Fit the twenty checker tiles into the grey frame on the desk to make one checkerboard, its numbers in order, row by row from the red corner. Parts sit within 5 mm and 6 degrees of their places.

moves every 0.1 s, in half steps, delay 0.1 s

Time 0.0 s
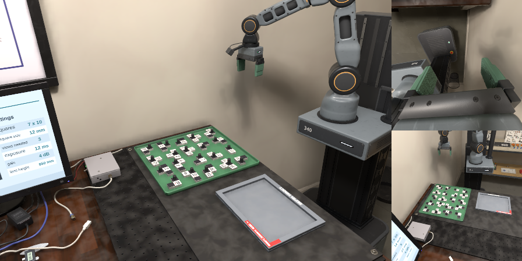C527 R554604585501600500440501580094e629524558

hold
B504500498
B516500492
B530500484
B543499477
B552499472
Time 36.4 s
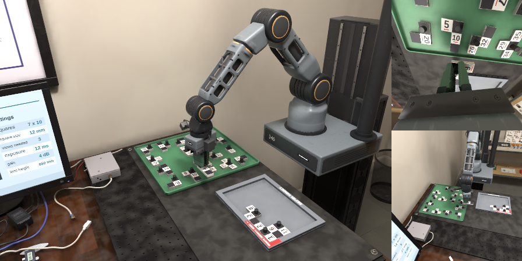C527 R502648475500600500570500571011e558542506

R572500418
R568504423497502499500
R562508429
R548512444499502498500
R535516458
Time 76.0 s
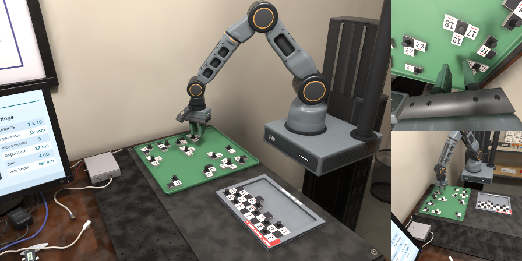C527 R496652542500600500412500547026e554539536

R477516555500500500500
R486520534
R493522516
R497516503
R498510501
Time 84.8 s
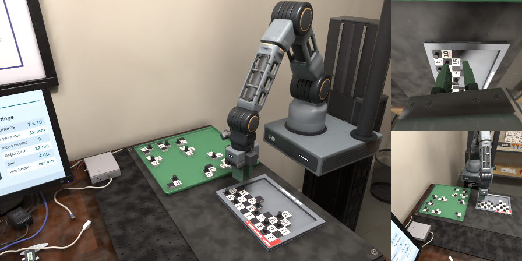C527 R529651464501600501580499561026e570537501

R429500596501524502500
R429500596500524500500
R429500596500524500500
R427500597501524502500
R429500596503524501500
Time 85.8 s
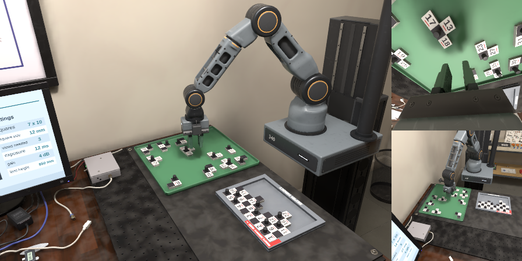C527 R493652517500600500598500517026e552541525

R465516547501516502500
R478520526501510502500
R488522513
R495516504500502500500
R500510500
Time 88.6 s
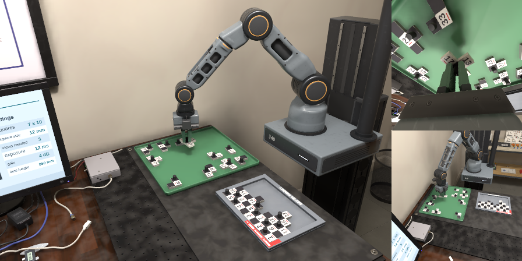C527 R487651526500600500599500514011e549543529

R549490435500430500500
R554496426500430500500
R557498423500430500500
R560498424500430500500
R560500424499430498500
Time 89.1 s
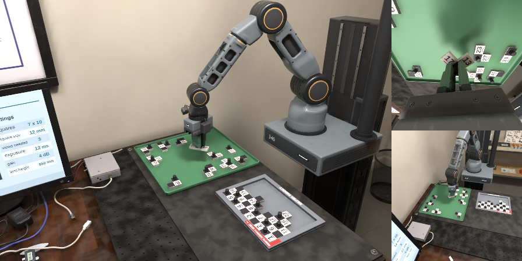C527 R499648508499600500570500571011e558537521

R558500425499428498500
R557500423500428500500
R560500424500430500500
R560500424500430500500
R558500425500430500500
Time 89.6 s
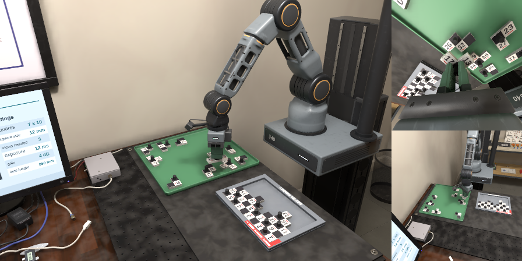C527 R515648486500600500509500600011e566535513

R557500423499428498500
R557500423499430498500
R557500423500430500500
R557500423500430500500
R558500425500428500500
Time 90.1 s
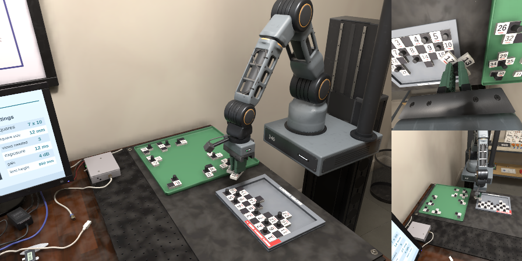C527 R531648465500600500445499583011e572535503

R558500425500430500500
R555504428499430498500
R548508433499430498500
R539512447500438500500
R530514462498450501500
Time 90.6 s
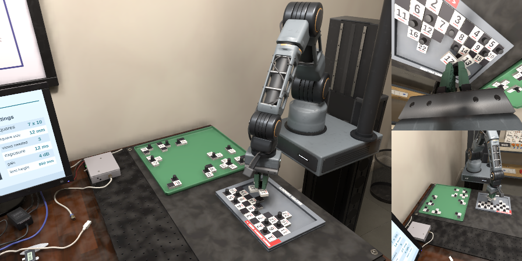C527 R545649445500600500405500530011e577537494

R517518478498468501500
R506524489500484500500
R502534495
R499538498
R500526500
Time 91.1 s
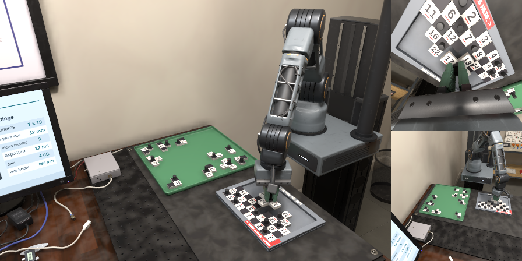C527 R549657439500600500400500503011e577543486

R501512502
hold
hold
hold
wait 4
R497502499501498497500
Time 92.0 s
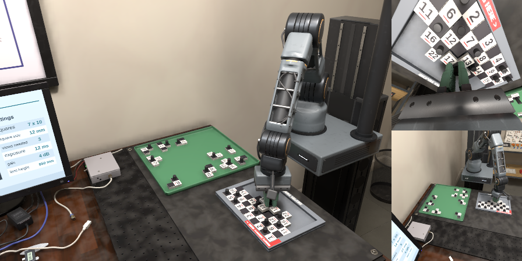C527 R550659439500600500400500504011e576543486

R497504499
R500508500501500497500
R501512502502500499500
R498514501
R497512499500500500514
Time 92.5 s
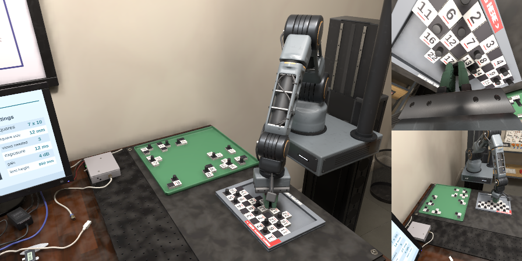C527 R549661439501600501400501503011e575545485

R499506498500500500508
hold
hold
hold
hold
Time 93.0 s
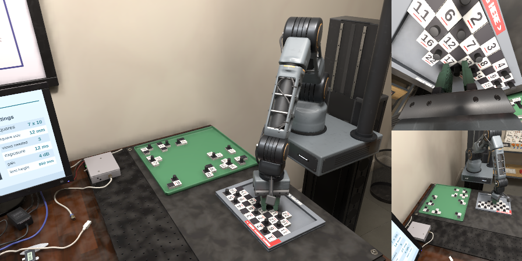C527 R549663439501600502400501503021e575546484

hold
hold
R498486501
R498472501
R501472502
R499478503500502500507
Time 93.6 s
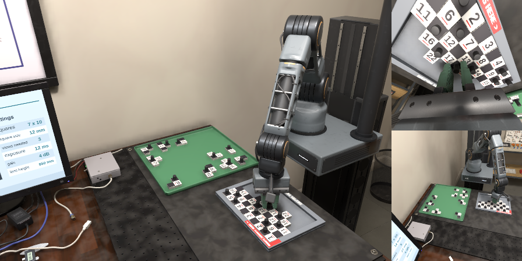C527 R549660439501600501400501503019e576544485

R491476510500510500500
R480472525500520500500
R462476544500532500500
R447484561500544500500
R435492574500548500500
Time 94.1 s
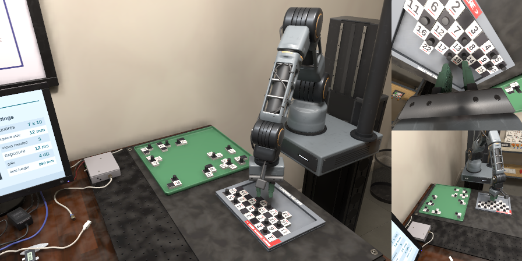C527 R543653446501600501402501522026e574539493

R428494583501548502500
R424498589501550502500
R422500590501550502500
R423500588501548502500
R423500588503548501500
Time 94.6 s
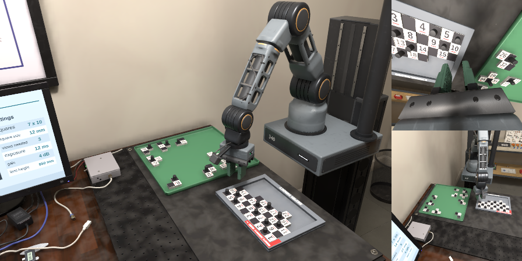C527 R526652467501600500420501560026e568537503

R423500588500550500500
R422500588500550500500
R422500588501548502500
R422500588503548501500
R423500588503550501500
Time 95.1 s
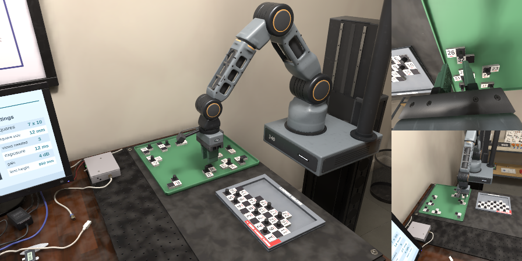C527 R505651492501600500456501590026e558539514

R422500588501550502500
R422500588501550502500
R423500588500548500500
R422500588500548500500
R423500588501550502500
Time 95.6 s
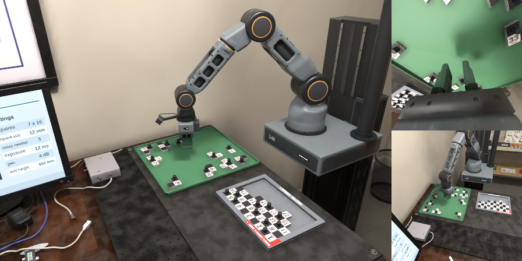C527 R485651517501600500502500600026e548545525

R428504583501550502500
R435508574501548502500
R448512558501542502500
R460516545500534500500
R476520525500522500500
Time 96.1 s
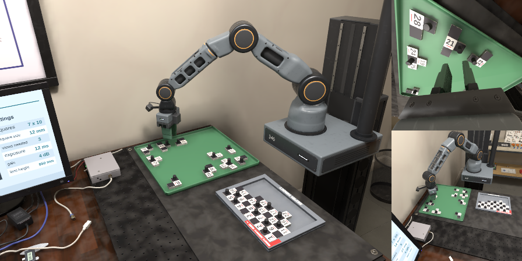C527 R467653538500600500545500589026e538556535

R489522511501510502500
R497516503
R498510501
R499504498500500500500
hold
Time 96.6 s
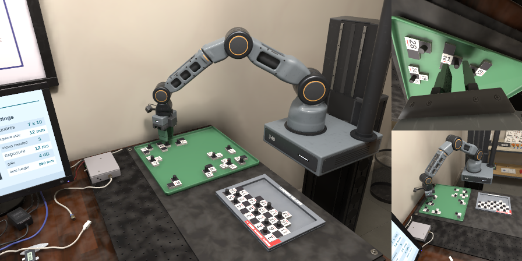C527 R464658542500600500554500584026e535561536

hold
hold
R500512500
R499526498500500500474
R499526498
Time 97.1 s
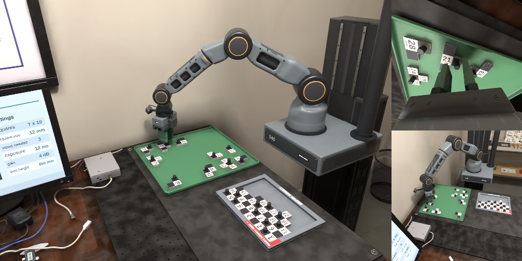C527 R464660542500600500554500584026e535561536

R502518499
R500508500
R500504500
hold
hold
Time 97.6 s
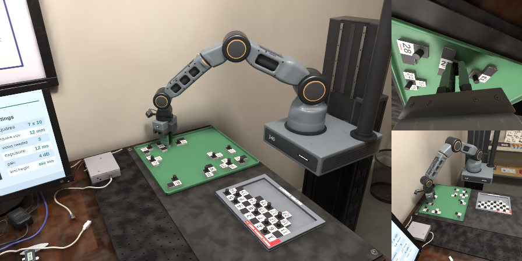C527 R464663542500600500555500584011e533563536

hold
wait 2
R500488500
R500472500
R500458500
R502454499
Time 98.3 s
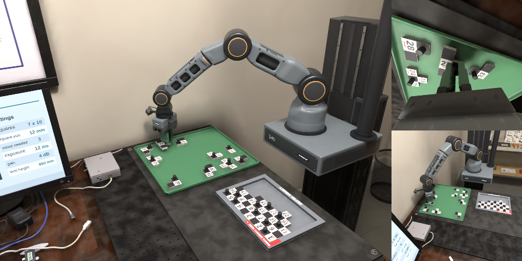C527 R464659542500600500555500584011e534562536

R511458489500494500500
R522466474500486500500
R539476454500478500500
R555484439500470500500
R568490424500466500500
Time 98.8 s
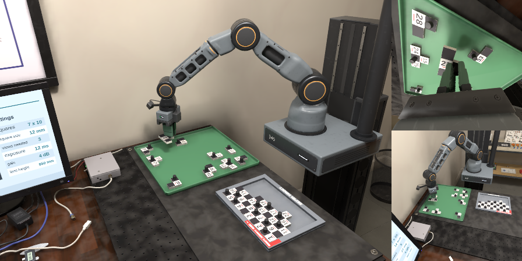C527 R471650534500600500543500590011e540553533

R577494414499466498500
R580496411499468498500
R581498408500468500500
R581500408500466500500
R581502408499466498500
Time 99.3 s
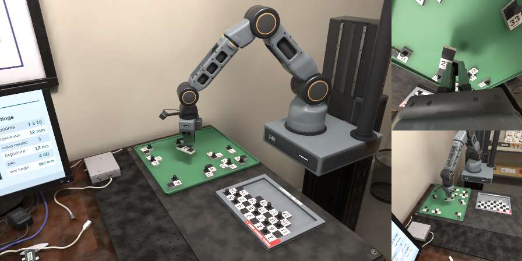C527 R491648510499600500513500599011e552541523

R579500409499468498500
R579500409499468498500
R581500408500466500500
R579500409500466500500
R581500408497466499500
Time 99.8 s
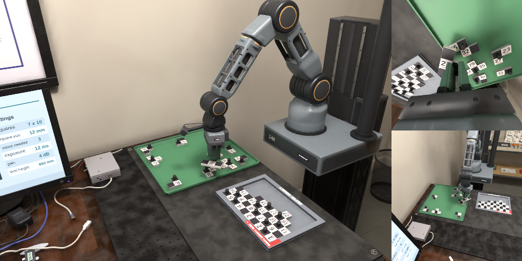C527 R515648482499600501478499597011e565535510

R579500409497466499500
R581500408499468498500
R579500409499468498500
R579500409499466498500
R581500406499466498500
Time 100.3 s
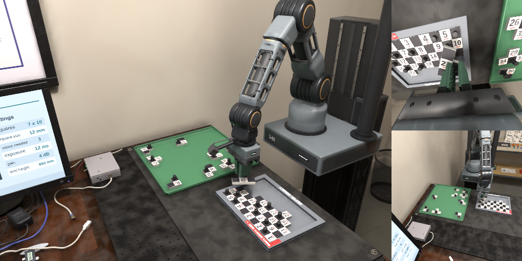C527 R534648459500600500451500587011e573535502

R581500408500468500500
R579500409498468501500
R577504412499466498500
R569508420499466498500
R554512437499472498500
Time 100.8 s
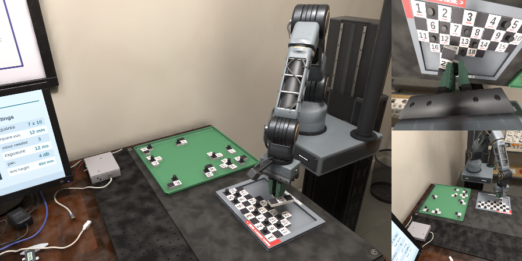C527 R555649435500600501426499567011e581538490

R539514454499476498500
R523520471498484501500
R512526487
R504532494
R499536498
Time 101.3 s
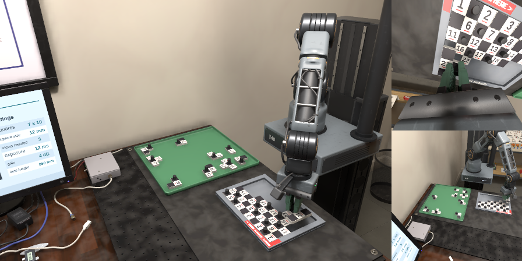C527 R563655426500600500417500555011e584543482

R499526498
R500512500
hold
hold
hold
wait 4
